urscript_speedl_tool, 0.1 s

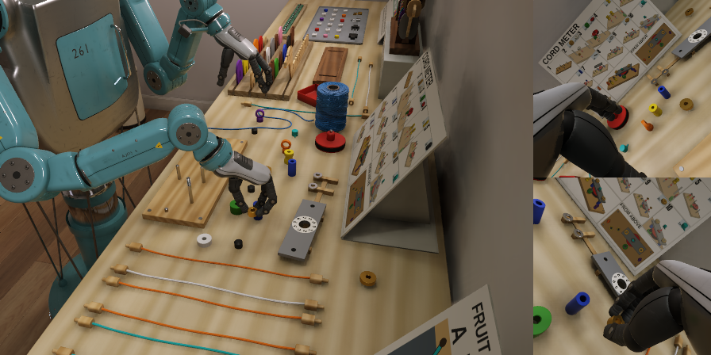R -35 574 684, 0 100 0, 100 0 1, 11, tips 15 33 124, 21 57 125, 4 60 125. L -64 462 1020, 0 100 0, -95 0 31, 96, tips 15 12 123, 21 -106 124, 4 -106 125. Base. Camera 643, -1 59 81, 100 1 0

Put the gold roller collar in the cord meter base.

speedl(in_tool([0.086, -0.085, -0.051, -0.01, -0.01, -0.27]), a=5) # right
rq_move(255) # right
set_thumb([0.000, 0.000, 0.000]) # right
set_index([0.000, 0.000, 0.000]) # right
set_middle([0.000, 0.000, 0.000]) # right
speedl(in_tool([0.000, 0.000, 0.000, 0.00, 0.00, 0.00]), a=5) # left
rq_move(0) # left
set_thumb([0.000, 0.000, 0.000]) # left
set_index([0.000, 0.000, 0.000]) # left
set_middle([0.000, 0.000, 0.000]) # left
set_base([0.000, 0.000, 0.00])
